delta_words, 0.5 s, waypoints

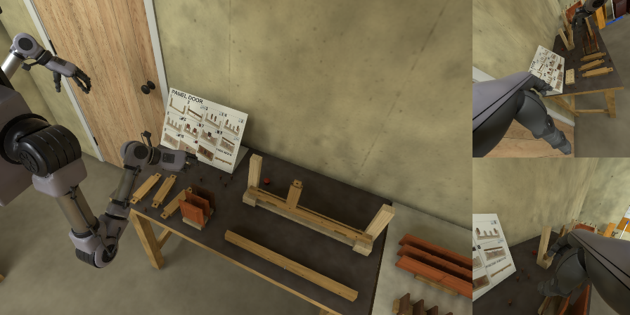R -169 887 765, 31 86 39, 95 -27 -17, 54, tips 15 12 125, 24 81 126, 5 81 126, -11 40 66, -27 38 59. L -663 767 1051, -1 100 0, -100 -1 -5, 96, tips 15 12 123, 26 -105 124, 5 -106 125, -16 -106 122, -40 -102 103. Base. Camera 1141, 2 74 67, 100 -2 0

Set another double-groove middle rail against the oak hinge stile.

R right 0 open 1t500500500i500500500m500500500r500500500l500500500 L right 0 B498512500
